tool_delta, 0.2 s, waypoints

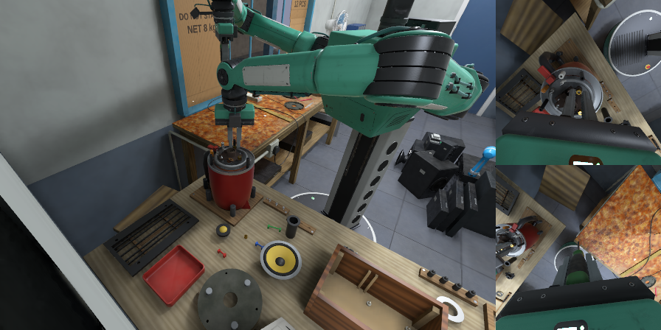R -78 200 876, 0 100 0, -22 0 97, 29. L -29 376 601, 0 100 0, 100 0 7, 12. Base. Camera 602, 2 61 79, 100 -4 0

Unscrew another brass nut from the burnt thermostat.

R500500500500500500471 L501500495500500544512 B500500500
